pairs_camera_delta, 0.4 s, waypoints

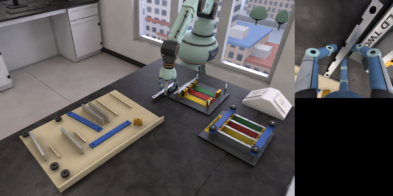R 105 -44 1268, -3 80 60, 76 41 -50, 38, tips 0 -28 147, 23 14 147, -23 13 147. Base. Camera 733, 0 -82 -58

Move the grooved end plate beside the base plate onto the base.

position x=+0 y=+0 z=+0 grip=-11 thumb thumb_x=+0 thumb_y=+6 thumb_z=+0 index index_x=-4 index_y=-3 index_z=+0 middle middle_x=+5 middle_y=-2 middle_z=+0 | base forward=+0 left=+0 turn_left=+0.0
